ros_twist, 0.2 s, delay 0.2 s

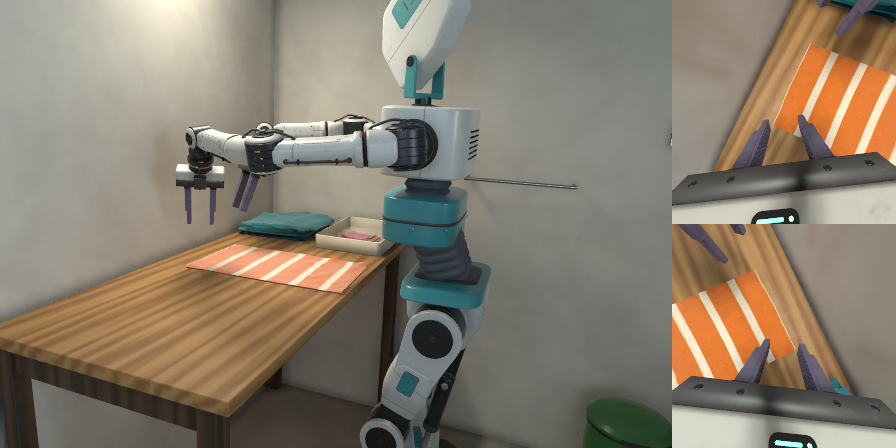R 683 -100 950, 21 26 -94, 83 -56 4, 51. L 678 120 949, 21 -25 -94, -83 -56 -4, 52. Base. Camera -223 1320 1290, 36 -91 -23, -93 -37 4

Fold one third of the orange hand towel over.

right_twist: {linear: {x: 0.001, y: 0.001, z: 0.002}, angular: {x: 0.02, y: 0.02, z: 0.01}}
right_gripper: {position: 0.051}
left_twist: {linear: {x: 0.004, y: -0.003, z: 0.001}, angular: {x: 0.00, y: 0.00, z: 0.00}}
left_gripper: {position: 0.052}
cmd_vel: {linear: {x: 0.000, y: 0.000}, angular: {z: 0.00}}
